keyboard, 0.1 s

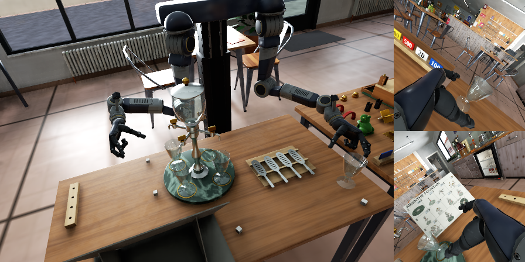R -305 565 687, 78 38 -50, -54 0 -84, 96, tips 15 -11 124, 24 104 125, 6 104 125, -10 40 66, -22 39 59. L 517 667 680, -43 38 -82, -88 0 47, 96, tips 15 12 123, 24 -105 124, 6 -107 125, -10 -40 66, -21 -39 60. Base. Camera 765, -6 61 79, 99 10 0

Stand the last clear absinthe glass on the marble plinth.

L> d4 f2 s3
